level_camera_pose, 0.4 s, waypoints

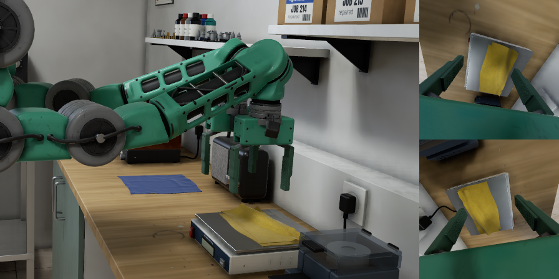R 117 285 1119, 0 100 0, -94 0 -35, 104. L 60 286 1268, 0 100 0, 93 0 36, 104. Base. Camera 460, 1 17 98, 100 -6 0
R529571530500600500406500465104 L515572567500600500593500536104 B500500500

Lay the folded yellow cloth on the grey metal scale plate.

L515571567499600500593501536104
